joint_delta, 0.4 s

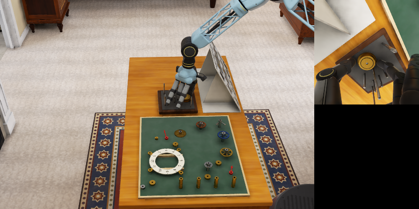R joints 33 60 29 84 -35 44 -57, 798 -189 50, 2 1 -100, 40 91 2, 61, tips 0 -44 176, 30 122 160, 0 40 178, -30 122 160. Torso joints 605. Camera 600 1388 1205, 17 -78 -61, -98 -21 -1

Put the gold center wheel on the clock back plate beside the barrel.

R509477511506512517491498t500502500i500503497m500500500r500503497
